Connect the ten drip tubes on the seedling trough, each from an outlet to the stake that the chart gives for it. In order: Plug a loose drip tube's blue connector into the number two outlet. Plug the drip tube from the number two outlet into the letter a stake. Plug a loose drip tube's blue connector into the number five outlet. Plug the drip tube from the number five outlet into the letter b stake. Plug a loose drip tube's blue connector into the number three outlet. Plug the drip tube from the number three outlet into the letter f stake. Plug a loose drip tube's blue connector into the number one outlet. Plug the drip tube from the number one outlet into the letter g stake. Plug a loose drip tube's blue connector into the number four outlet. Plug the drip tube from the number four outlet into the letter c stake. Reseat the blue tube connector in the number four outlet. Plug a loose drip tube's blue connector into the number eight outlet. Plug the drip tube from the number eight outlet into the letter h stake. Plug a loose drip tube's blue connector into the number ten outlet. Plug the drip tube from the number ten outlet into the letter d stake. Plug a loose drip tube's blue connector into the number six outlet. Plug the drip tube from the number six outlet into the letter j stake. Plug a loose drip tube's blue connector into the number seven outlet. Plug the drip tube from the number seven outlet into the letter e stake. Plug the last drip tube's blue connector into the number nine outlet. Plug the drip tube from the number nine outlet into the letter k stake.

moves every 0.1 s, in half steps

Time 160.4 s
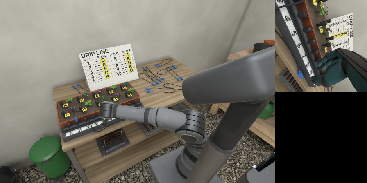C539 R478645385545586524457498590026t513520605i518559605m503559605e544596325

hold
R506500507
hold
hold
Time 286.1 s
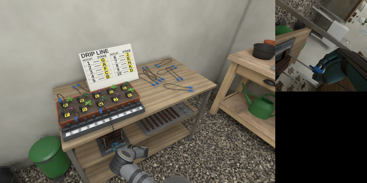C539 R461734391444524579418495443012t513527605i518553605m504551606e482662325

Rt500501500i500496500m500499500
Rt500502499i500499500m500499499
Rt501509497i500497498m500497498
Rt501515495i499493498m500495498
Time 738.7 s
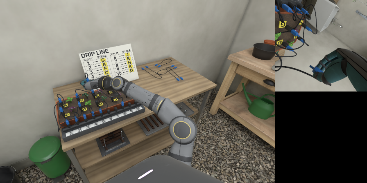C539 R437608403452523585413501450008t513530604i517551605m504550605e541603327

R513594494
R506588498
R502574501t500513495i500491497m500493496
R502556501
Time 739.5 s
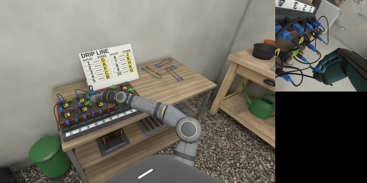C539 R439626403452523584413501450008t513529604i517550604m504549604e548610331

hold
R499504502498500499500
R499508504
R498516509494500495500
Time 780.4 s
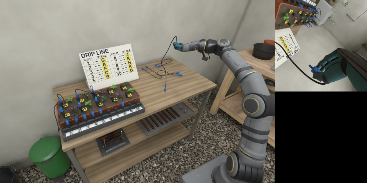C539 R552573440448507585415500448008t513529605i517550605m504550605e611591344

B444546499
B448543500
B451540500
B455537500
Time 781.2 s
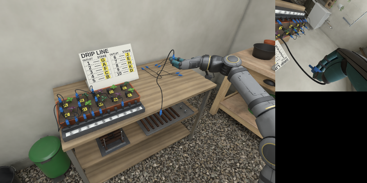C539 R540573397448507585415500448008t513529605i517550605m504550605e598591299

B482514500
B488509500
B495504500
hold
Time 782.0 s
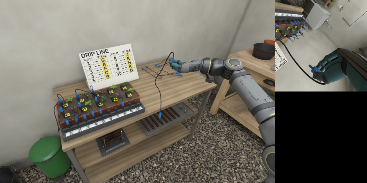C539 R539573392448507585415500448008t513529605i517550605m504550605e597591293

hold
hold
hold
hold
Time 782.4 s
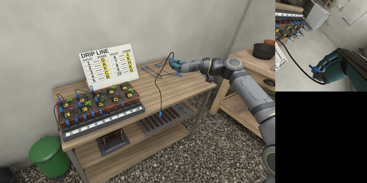C539 R539573392448507585415500448008t513529605i517550605m504550605e597591293

hold
hold
hold
hold
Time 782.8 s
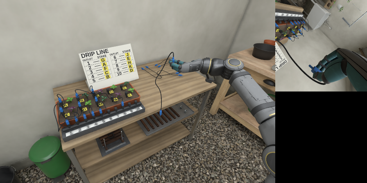C539 R539573392448507585415500448008t513529605i517550605m504550605e597591293

hold
hold
hold
hold
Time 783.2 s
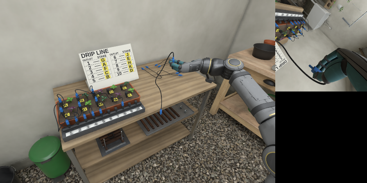C539 R539573392448507585415500448008t513529605i517550605m504550605e597591293

hold
hold
hold
hold
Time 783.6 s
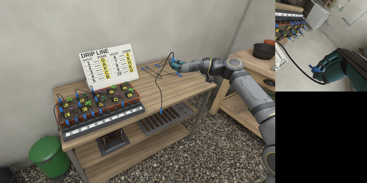C539 R539573392448507585415500448008t513529605i517550605m504550605e597591293

hold
hold
hold
hold
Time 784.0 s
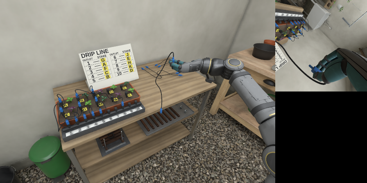C539 R539573392448507585415500448008t513529605i517550605m504550605e597591293

hold
hold
hold
hold
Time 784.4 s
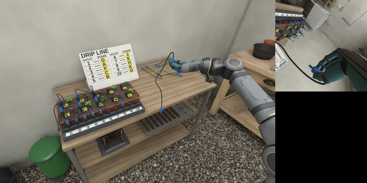C539 R539573392448507585415500448008t513529605i517550605m504550605e597591293

hold
hold
hold
hold
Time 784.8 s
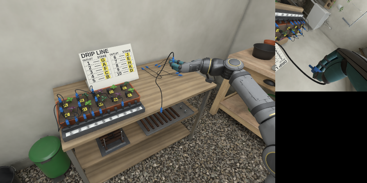C539 R539573392448507585415500448008t513529605i517550605m504550605e597591293

hold
hold
R493510498
R485522492
R475538484
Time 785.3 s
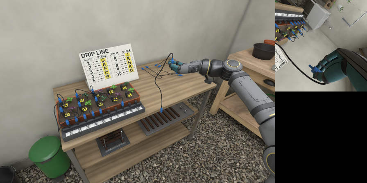C539 R538574392448507585415500448008t513529605i517550605m504550605e596590292

R467550480
R467550480
R469548486
R472548491498498499500e517498495
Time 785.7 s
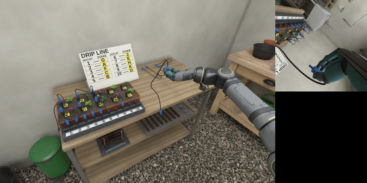C539 R533582389448507585415500448008t513529605i517550605m504550605e595588288

R476538490e543506504
R480536489e564512513
R481528485e575518515
R468540476e588528524
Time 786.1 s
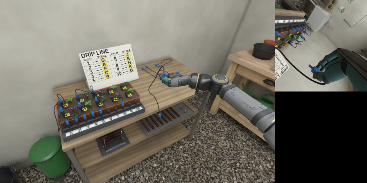C539 R530588388448509585415500448008t513529605i517550605m504550605e602590289

R455556467t500516494i500489496e594542535
R445570462502498501500e591554546
R443578462
R447584468
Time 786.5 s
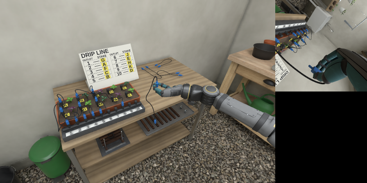C539 R522599383448508585415500448008t512529605i518549605m504550605e616596295

R451592475
R456598479
R458602483t502516494i500490497
R460606485
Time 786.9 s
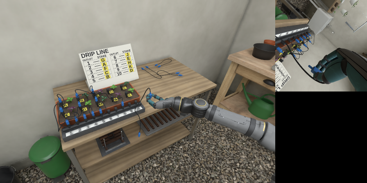C539 R515614380448507585415500447008t512529605i518549606m504550605e623607304

R463606486
R464606492
R463602502
R461594522
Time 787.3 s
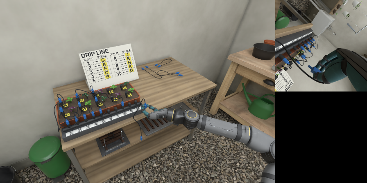C539 R510629379447507585415500447008t512529605i519549606m504550605e625621313

R460584543
R464570561
R467556566e455564545
R476544559
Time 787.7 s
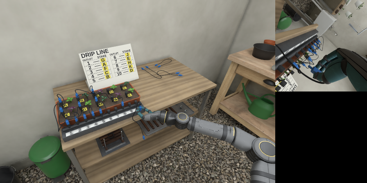C539 R504640387447507585415500447008t512529605i519549606m504550605e619631321

R482534547
R489524532t503516494i499491496
hold
R498504507
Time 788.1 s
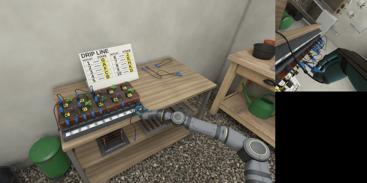C539 R502643392447508585415500447008t512529605i519549605m504550605e615637324

hold
hold
hold
hold
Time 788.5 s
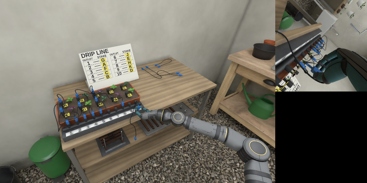C539 R502644392447508585415500447008t513529605i519549605m504550605e615637325

hold
R502498499
hold
hold
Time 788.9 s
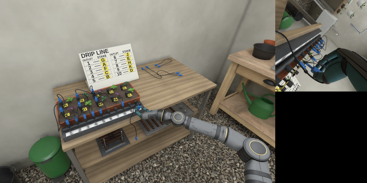C539 R502644392447508585415500447008t513529605i519549605m504550605e615637324

R500498500
hold
hold
Rt504516494i498491497
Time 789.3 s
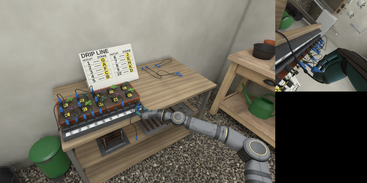C539 R502643392447508585415500447008t513529605i519549605m504550605e615637324

hold
hold
Ri499489496
hold
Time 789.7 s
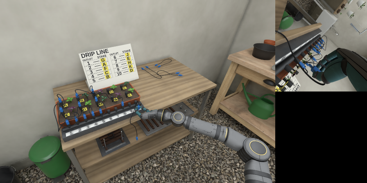C539 R502643392447508585415500447008t515530604i518550606m504550605e615637324

Rt501515495
hold
hold
hold
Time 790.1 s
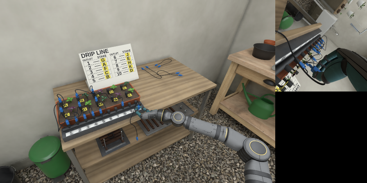C539 R502643392447508585415500447008t514529605i518550606m504550605e615637324

R501500502
R501500510
R498500521502500499500
R496500537
R494500550504500501500
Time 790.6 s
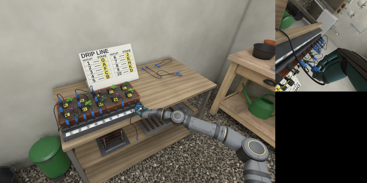C539 R502643395447507585415500447008t514529605i518550606m504550605e614638325

R491502561t500515495
R491506569504500501500e449540519
R491508576
R489510576504500499500
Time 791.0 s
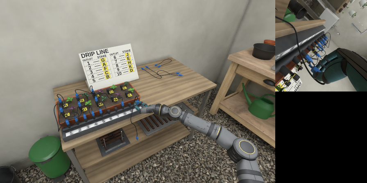C539 R501644404447505585415501447008t513529605i518550606m504550605e607643328

R490512572
R488512566
R490512553
R491508542
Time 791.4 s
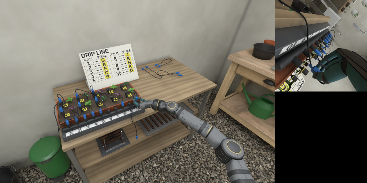C539 R499646415447505584415502447008t513529605i518550606m504550605e596646330

hold
R498502513
R499500504500502500500
R501498502
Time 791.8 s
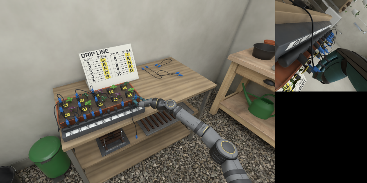C539 R498646418447505585415502447008t513529605i518550606m504550605e592647330

hold
hold
hold
hold
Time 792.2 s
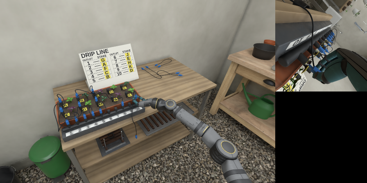C539 R498646418448505585415502447008t513529605i518550606m504550605e592647330

hold
hold
R502502499498500501500
R502504499496500499500
R502506499
